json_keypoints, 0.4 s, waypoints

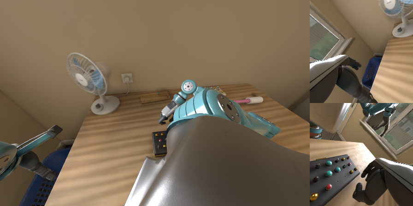R 195 -430 99, 4 5 -100, 67 74 6, 10, tips 18 29 106, 17 65 108, 6 43 74. L 471 -43 225, 0 0 -100, -100 0 0, 96, tips 15 12 123, 21 -106 124, 4 -106 125. Base. Head -68 42. Camera 123 -77 562, 28 -69 -67, -93 -38 0
{"right": {"points": [190.4, -435.5, 219.0, 185.2, -440.8, 98.2, 205.4, -418.3, 100.2], "thumb": [17.5, 28.9, 106.3], "index": [17.5, 65.0, 107.5], "middle": [6.3, 43.5, 73.9]}, "left": {"points": [471.1, -42.8, 345.4, 412.8, -42.9, 225.5, 528.8, -42.8, 225.2], "thumb": [15.2, 12.0, 123.1], "index": [21.2, -105.6, 124.2], "middle": [4.1, -106.2, 125.3]}, "base": [0.0, 0.0, 0.000], "head": [-1.182, 0.730]}

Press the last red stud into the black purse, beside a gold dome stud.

{"right": {"points": [221.2, -561.9, 220.8, 214.1, -565.3, 100.1, 241.9, -553.6, 101.9], "thumb": [17.5, 28.7, 106.8], "index": [17.4, 64.9, 107.4], "middle": [6.3, 44.0, 73.2]}, "left": {"points": [471.3, -42.7, 345.3, 412.7, -42.7, 225.6, 528.7, -42.6, 225.0]}, "head": [-1.180, 0.731]}
